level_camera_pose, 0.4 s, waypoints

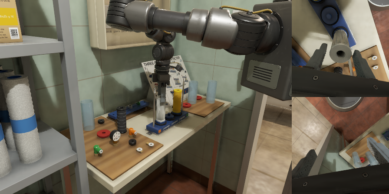R 576 58 967, 0 100 0, -95 0 -31, 110. L 75 329 913, 0 100 0, 12 0 -99, 57. Base. Camera 481, 0 34 94, 100 -1 0
R644515492500600500405500469110 L519582478500600500512500401057 B500500500

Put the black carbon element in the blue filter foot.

L513575472500600500516500401064
